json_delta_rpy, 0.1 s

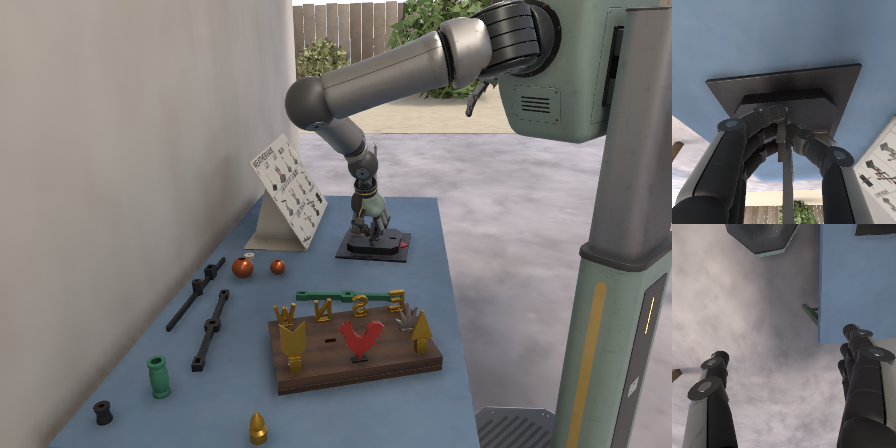R 459 -372 353, 0 0 -100, 76 65 0, 126, tips 0 -75 145, 23 74 147, 0 74 147, -23 74 147. L 497 125 70, 19 -32 -93, 89 45 3, 5, tips 0 10 145, 23 -7 146, 0 -12 146, -23 -9 145. Base. Camera -440 1050 609, 71 -60 -36, -65 -76 -2

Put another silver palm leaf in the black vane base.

{"left": {"grip": 0.00}}
